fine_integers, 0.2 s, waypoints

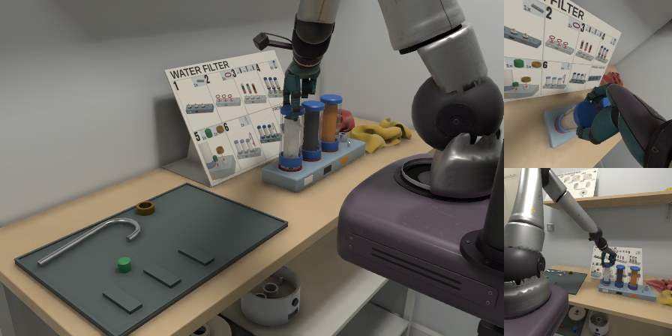R 482 -211 183, 0 1 -100, 70 -72 -1, 48, tips 15 15 124, 24 78 125, 6 78 125, -10 42 56, -22 41 51. Base. Camera -124 648 484, 60 -70 -39, -76 -65 0
48222,-21074,18299,-29022,-11742,-140,4846,1462,1461,12442,2441,7842,12537,577,7771,12513,-1020,4206,5581,-2170,4135,5088,0,0,0

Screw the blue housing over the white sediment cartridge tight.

48403,-20977,18447,-30348,-8289,75,3362,1876,5109,11428,2229,6033,12147,530,5974,11994,-1014,4352,5528,-2125,4134,5071,-2,2,2
